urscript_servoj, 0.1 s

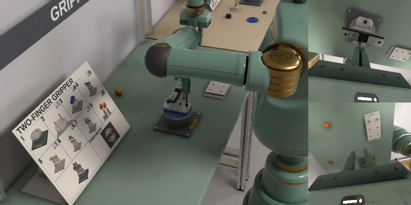R joints 91 50 -85 110 -129 114 -68, 438 -229 1073, 0 0 -100, -100 0 0, 26. L joints 98 14 -106 104 116 -88 116, 390 12 1003, 0 0 -100, 2 -100 0, 4. Torso joints 398. Base. Camera -87 1283 1923, 35 -74 -58, -92 -39 -6
servoj([1.5871, 0.8770, -1.4825, 1.9267, -2.2486, 1.9901, -1.1798]) # right
rq_move(194) # right
servoj([1.7134, 0.2415, -1.8545, 1.8117, 2.0201, -1.5397, 2.0317]) # left
rq_move(245) # left
set_torso([0.398])
set_base([0.000, 0.000, 0.0000])

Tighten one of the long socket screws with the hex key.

servoj([1.7105, 0.2411, -1.8549, 1.8114, 2.0171, -1.5393, 2.0291]) # left
rq_move(255) # left
